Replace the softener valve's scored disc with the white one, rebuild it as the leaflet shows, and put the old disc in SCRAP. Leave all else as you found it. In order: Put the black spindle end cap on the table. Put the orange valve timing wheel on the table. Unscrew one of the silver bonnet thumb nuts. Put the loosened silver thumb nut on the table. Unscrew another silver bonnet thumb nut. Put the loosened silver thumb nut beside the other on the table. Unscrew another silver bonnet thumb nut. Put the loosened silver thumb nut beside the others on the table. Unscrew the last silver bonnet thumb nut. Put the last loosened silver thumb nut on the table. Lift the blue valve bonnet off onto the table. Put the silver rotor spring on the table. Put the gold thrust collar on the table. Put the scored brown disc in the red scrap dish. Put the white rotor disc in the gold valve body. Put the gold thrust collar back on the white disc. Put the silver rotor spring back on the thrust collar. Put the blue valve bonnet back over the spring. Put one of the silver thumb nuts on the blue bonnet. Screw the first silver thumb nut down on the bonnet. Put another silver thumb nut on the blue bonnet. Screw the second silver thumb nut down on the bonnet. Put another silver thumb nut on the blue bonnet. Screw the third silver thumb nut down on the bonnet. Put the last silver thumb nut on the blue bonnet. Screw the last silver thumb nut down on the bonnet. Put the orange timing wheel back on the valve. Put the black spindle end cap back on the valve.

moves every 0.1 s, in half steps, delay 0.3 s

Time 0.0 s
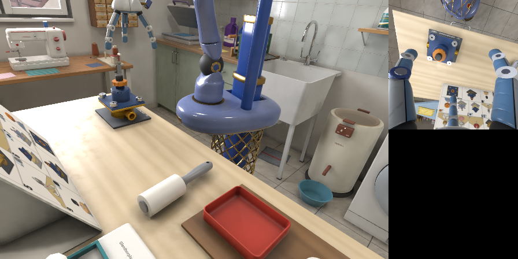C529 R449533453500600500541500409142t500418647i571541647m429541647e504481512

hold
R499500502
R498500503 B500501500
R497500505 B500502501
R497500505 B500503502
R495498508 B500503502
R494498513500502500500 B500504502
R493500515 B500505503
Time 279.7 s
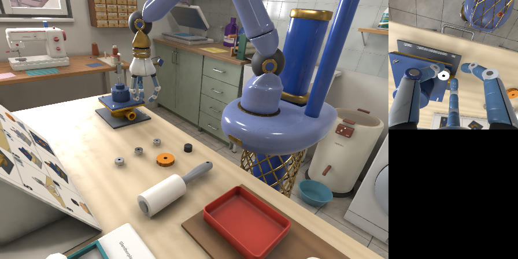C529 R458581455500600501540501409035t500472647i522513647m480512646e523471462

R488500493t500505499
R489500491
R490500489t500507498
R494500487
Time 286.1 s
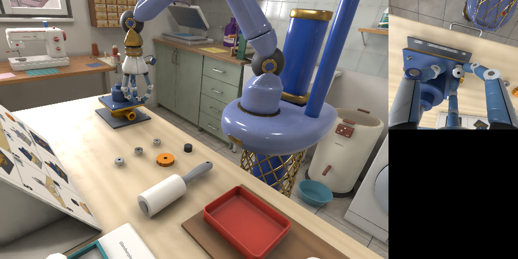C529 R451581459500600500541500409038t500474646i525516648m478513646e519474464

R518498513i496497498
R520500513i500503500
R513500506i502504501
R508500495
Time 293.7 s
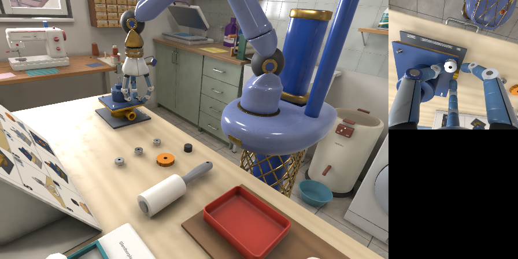C529 R452581454499600500541501409033t500478645i522512646m478513647e519473462

R500500512t500493502
R502500511t500491503
R501498513i500495500
R501498513
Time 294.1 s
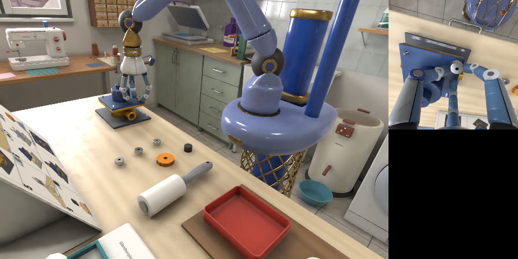C529 R450581456500600500541500409032t500482644i522517647m478513647e518474463

R500500512i499493499
R497500512i499492499
R496500514i498491498
R503500514
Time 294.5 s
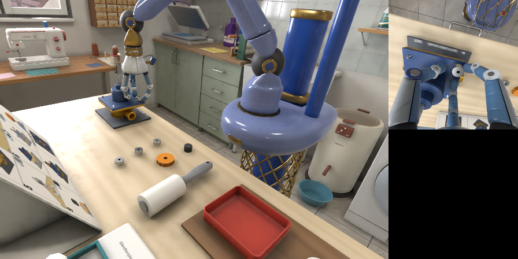C529 R451581458500600500541500409038t500475646i524517648m478513647e519474464

R512500515i495493497
R518500513i497499499
R519500512i499503501
R512500503i500505501
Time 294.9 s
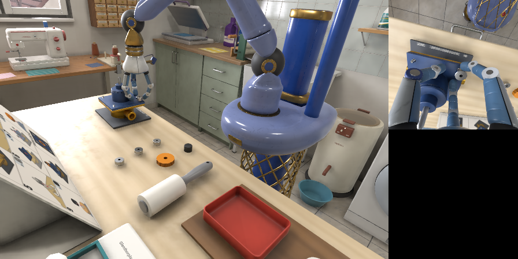C529 R452581461500600500541500409034t500475646i523509646m478513647e520473465

R508500495
R508500491i501502500m505501499
R509500489m506502499
R511500490
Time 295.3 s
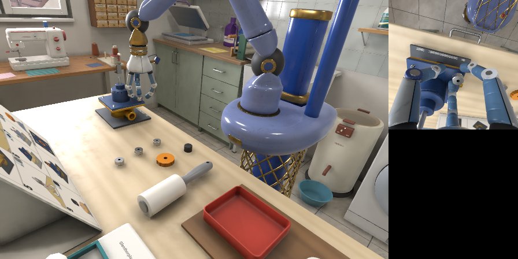C529 R454581462499600500541501409037t500475646i522512646m473511647e522472465

R513500491m507502498
R513500494m509503498
R515500495
R514500500m511502497
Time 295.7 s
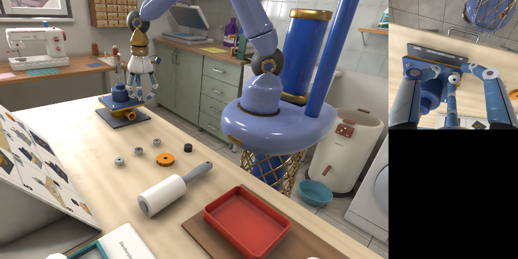C529 R456581460499600500541501409038t500475646i523513646m472511647e523471464

R513498501m511500497
R509498494m510497497
R502500482m508496498
R497500475m502496500
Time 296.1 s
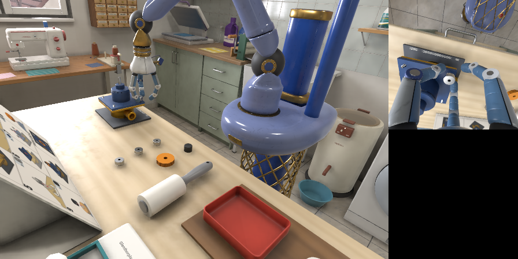C529 R458581459499600500541501409037t500475646i523513646m478518646e524470464

R496500476m495498501
R494500487m493499502
R489500495
R486500496
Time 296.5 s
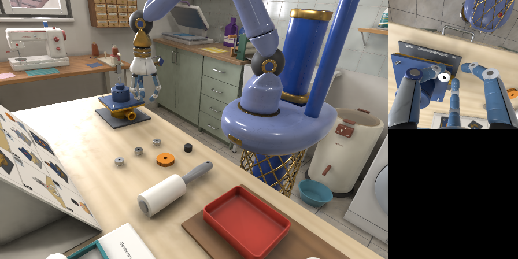C529 R458581455500600501541501409034t500473647i523513646m483513645e524470462

R486500496
R487500494t500504499
R488500493t500505499
R490500489t500506499
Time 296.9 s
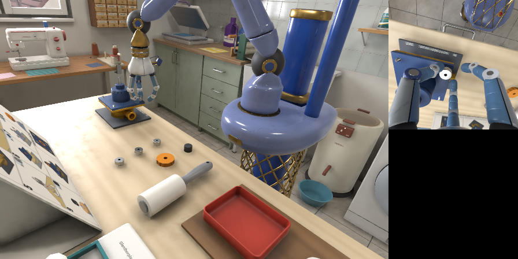C529 R456581455500600501540501409038t500471647i523513646m478513647e522471462

R491500487
R494500487t500508498
R496502488
R500502500t500510497
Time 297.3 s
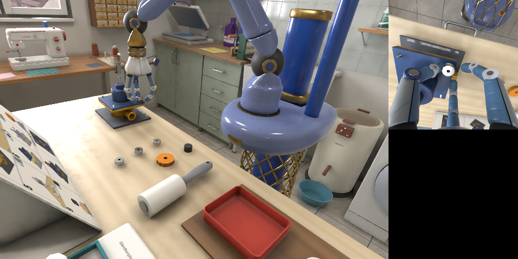C529 R454580454500600501541501409038t500470648i523513646m478513647e521472462

R503500514
R506500520t500510497
R508500521
R505498515t500505498
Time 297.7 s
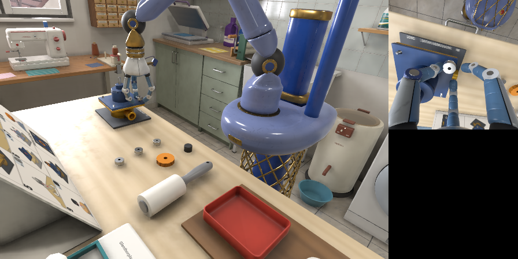C529 R453581454499600501541501409036t500474647i523513646m478513647e520472462

hold
Rt500500499
Rt500499500
Rt500498501
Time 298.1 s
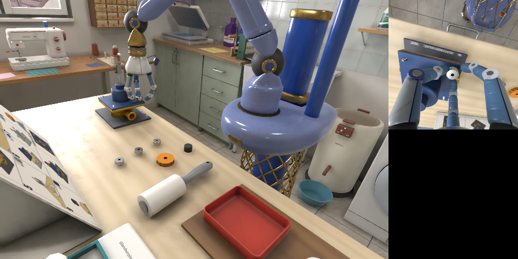C529 R454581457500600500541500409032t500480645i523513646m478513647e521472463

Rt500496501
R500500500500508500500t500498501i498499500m501499500
R500500500500546500500t500501500i496498499m504497499
R500500500500580500500t500500501i499499500m501499500
R500500500500560500500t500502499i496497498m505497498
R500500500500524500500t500498501i501500501m499501501
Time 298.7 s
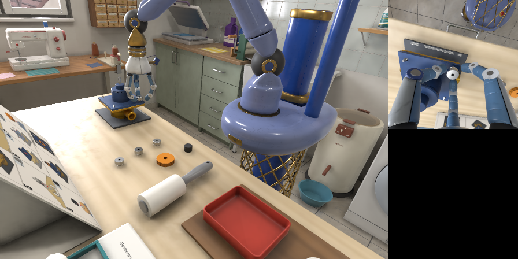C529 R454581457500600500535500406033t500476646i522513646m478513647e521472463

hold
Rt500498501m498501501
Rt500502500i498499500m502499500
Rt500505500i495497500m505497500
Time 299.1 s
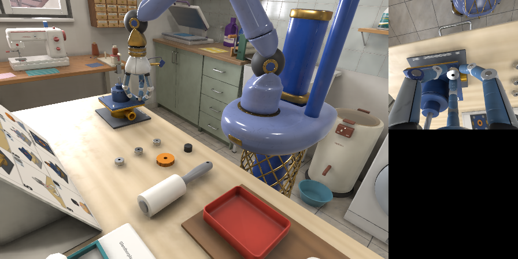C529 R454581458500600500500500400029t500477646i520511646m481511646e521472461

hold
Rt500505500i495498500m505497500
Rt500505500i495497500m501500500
Rt500501500i498499499m503499499
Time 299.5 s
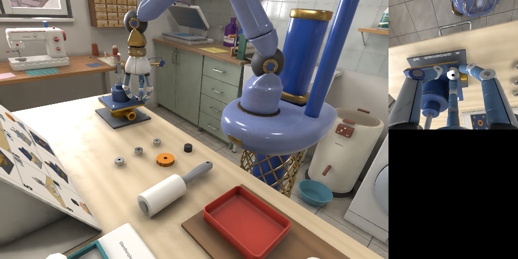C529 R454581457500600500500500400024t500480647i517510647m483510647e521472461

Rt500505498i493496496m509495496
Rt500508495i489493493m513492493
R500500500500492500500i489494494
R500498500500454500500
R500496500500412500500m511494494
R500496500500392500500t500508497m512495494
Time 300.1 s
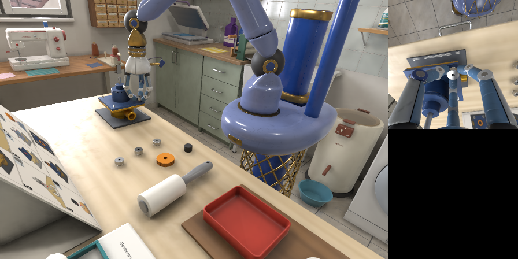C529 R454581457500600501501501400020t500482646i515509646m484509647e521472461

R500494500500396500500t500510496i488493494m514494493
R502496501500434500500t500511495i486492492m515493492
R500500500500476500500m515492492
R500500500500496500500i486491492
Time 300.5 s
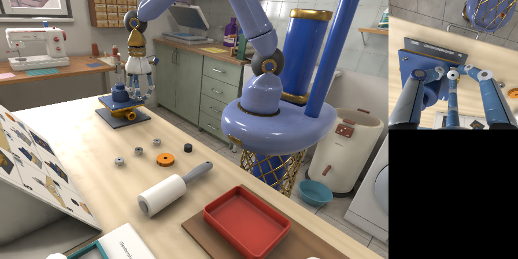C529 R454580457500600500560501420019t500482646i515509646m485508646e521472465

Rt500507497i490494495m511494495
hold
hold
R500496500
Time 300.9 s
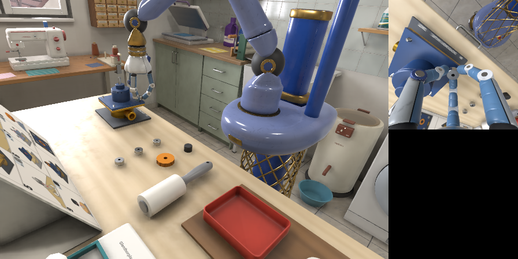C529 R454580457500600500575501434019t500482646i515508646m485509646e521472466

R500492500
R500486500
R500482500
R502476497
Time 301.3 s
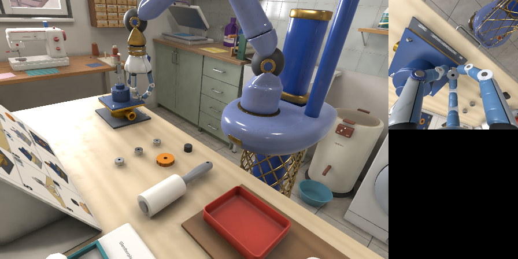C529 R454579457500600500575501433019t500482646i515508646m485509647e521472466

R507472493
R515474484
R526480474500502500500
R533492466500510500500
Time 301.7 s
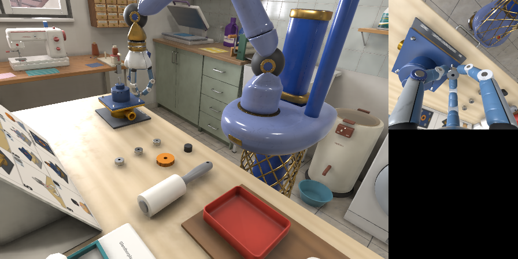C529 R455575457500600500574501433019t500482646i515508646m485509647e524470465

R538500462500518500500
R539504461498528499500
R538504462499536497500
R538504462501538498500t500509496i489493494m513494493
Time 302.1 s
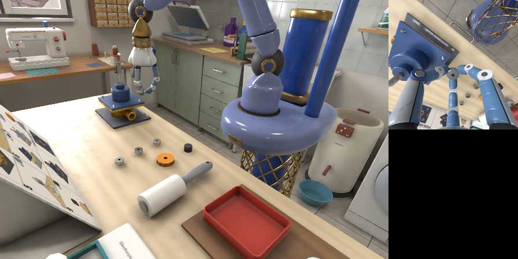C529 R461573450499600501570501428019t500482646i515508646m485509647e530467462

R539506461500538500500t500510495i487492493m514493492
R540508464498538499500t500511495i486492492m515492492
R539508465498538499500
R538510462500536500500i485492492
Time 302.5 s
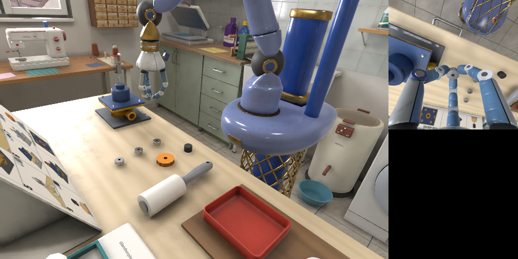C529 R469574442499600501547501412019t500482646i515508646m485509646e535465458

R536512461500536500500
R537514464498538499500
R537516464498538499500
R537520464501538498500
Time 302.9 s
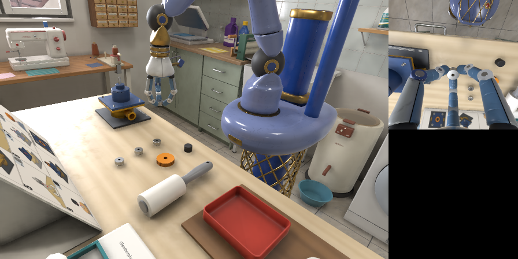C529 R478576434499600501521501402019t500482646i515508646m485509646e539463454

R534524465501538498500
R529530469498538499500
R525536476498536499500
R518542483500534500500
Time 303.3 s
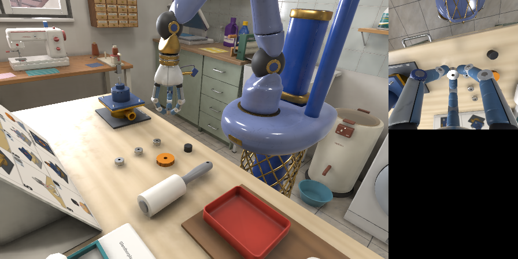C529 R485581426500600501493501400019t500482646i515508646m485508646e540463451

R511544490500530500500
R505540496499518502500
R501534498
R500528500
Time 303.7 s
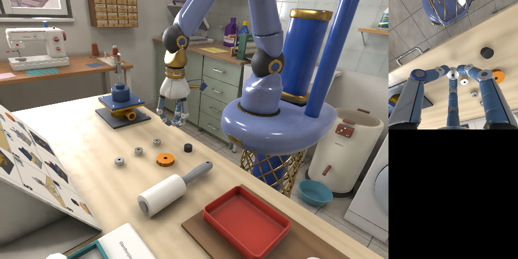C529 R489589422501600501468501405019t500482646i515508646m485508646e535465448

R500520500
R500514500t500508497i490494495m510494496
R500508500500500500500
Rm510494495
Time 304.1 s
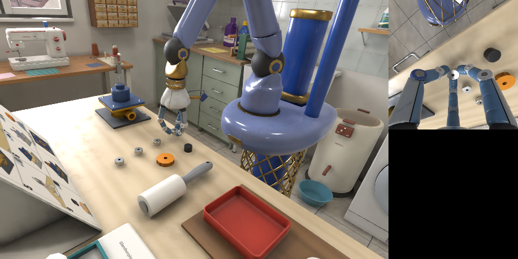C529 R489596422500600501465501406019t500482646i515508646m485508646e531467446

hold
hold
R500500500
R500502500
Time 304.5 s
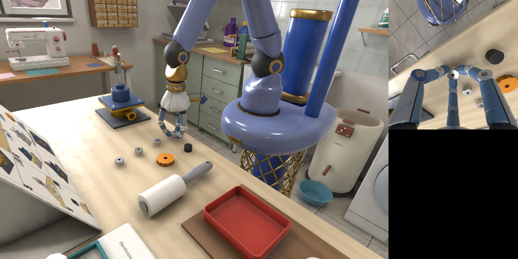C529 R489597422500600501465501406019t500482646i515508646m485508647e530468446

hold
R500502500
R500502500
R500504500
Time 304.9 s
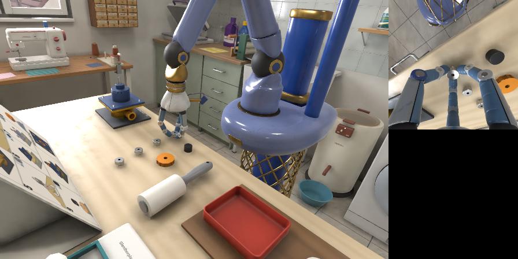C529 R489597422500600501465501406019t500482646i515508646m485508647e530468446

hold
R500502500
R499502502
R499504502
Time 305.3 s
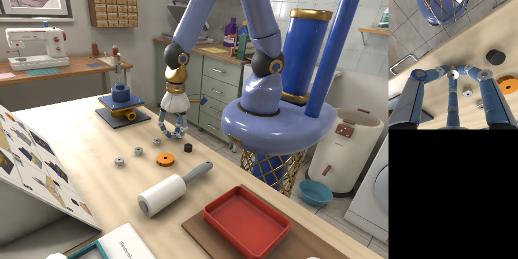C529 R489598422500600501465501406019t500482646i515508646m485508647e529468445

R500504500
hold
R500500500t500510495i490493494m511494494
Ri489492494m512494494
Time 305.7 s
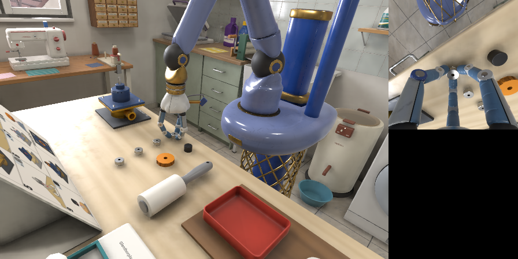C529 R489599422500600501465501406019t500482646i515508646m485508647e528469445

hold
hold
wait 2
Rt500506498i493495497m508496497
Rt500501499i498499499m502499499
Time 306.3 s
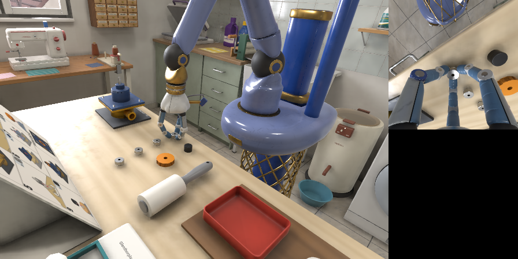C529 R489599422500600501465501406022t500480646i517509647m484509647e528469445

Rt500499500i501500500m499500500
Rt500499500i501501500m499501500
Rt500498500i502501500m498501500
Rt500498500i502501500m498501500
Rt500494500i505503500m494503500
Rt500496500
Rt500497500i503503500
hold
Rt500499500
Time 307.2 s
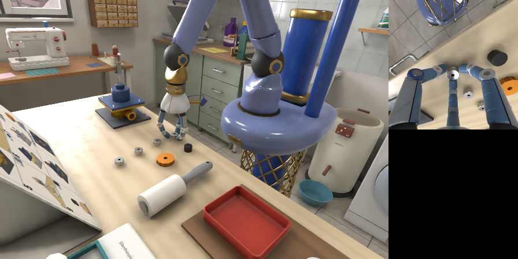C529 R489599422500600501465501406033t500475646i522511647m478512647e528469445

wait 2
R500494500t500497500i503502500m498502500
R500486500
R500476500
R500466500
R500452500500502500500
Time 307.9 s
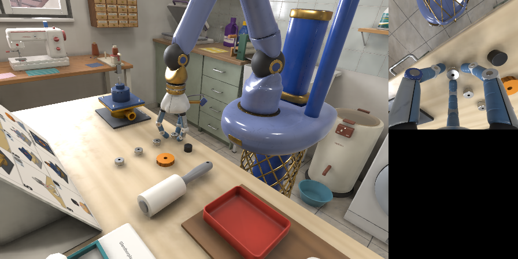C529 R489598422500600501465501406038t500473646i523514647m476513647e530468446

R496442502500506500500
R487432509500514500500
R477428518501520498500
R462432526501524498500
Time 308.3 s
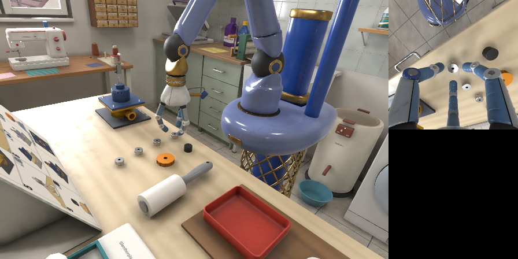C529 R489589422500600500464500407041t500471646i525515647m475514647e537464448

R451440533500524500500
R443446537500524500500
R441448541501524498500
R437454543500526500500
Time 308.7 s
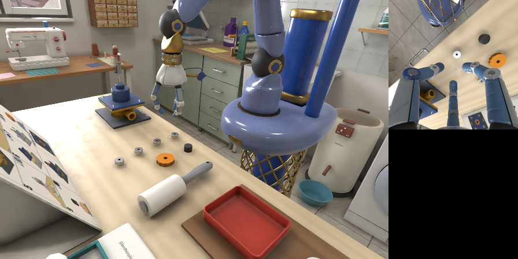C529 R483575426500600501451500413041t500471646i525515647m475514647e543462451

R436458545500526500500
R435464547500524500500
R432468547500524500500
R432476547502524501500
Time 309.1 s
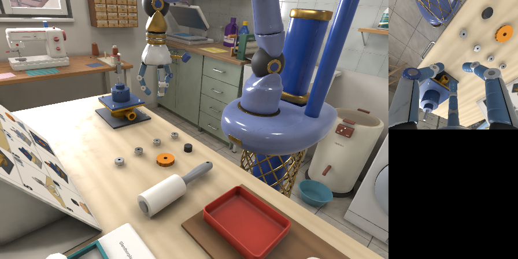C529 R469563436501600500434500425041t500471646i525515647m475514647e539463453

R430484548502524501500
R429490549502520501500
R429494549500516500500
R430496548499510502500
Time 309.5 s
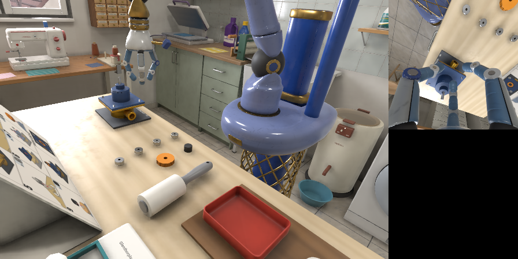C529 R456557445501600500423501436041t500471646i525515647m475514647e530467454

R433504545
R454524532
R476544516
R492548505
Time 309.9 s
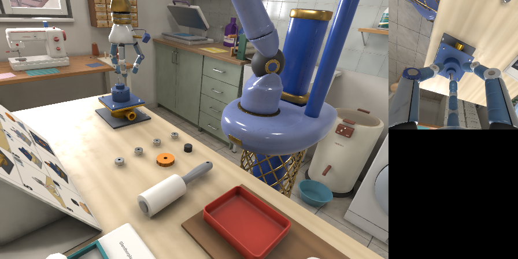C529 R441556456501600500417501445041t500471646i525515647m475514647e518474457

R499540502
R500526500
R500516500
hold
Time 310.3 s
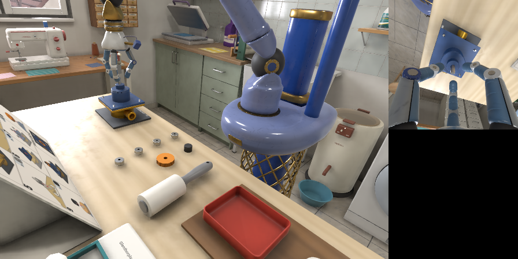C529 R436566459501600500417501444041t500471646i525515647m475514647e513478458

hold
hold
hold
hold
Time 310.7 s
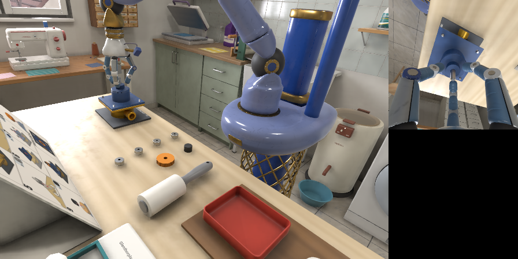C529 R436568459501600500417500444041t500471646i525515647m475514647e512478458

Rt500494500i505502500m495503500
R500502500t500489500i510505500m490506500
Rt500484500i514508500m486508500
Rt500484500i514509500m485508500
Ri510506500
hold
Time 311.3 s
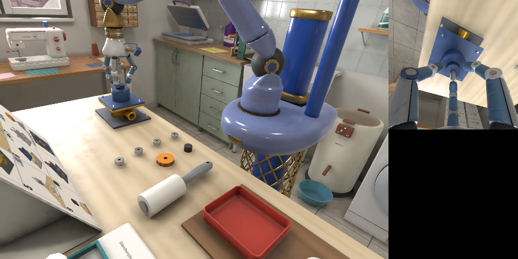C529 R436568459500600500417500444056t500463646i531518647m469518647e512478458

hold
hold
hold
hold
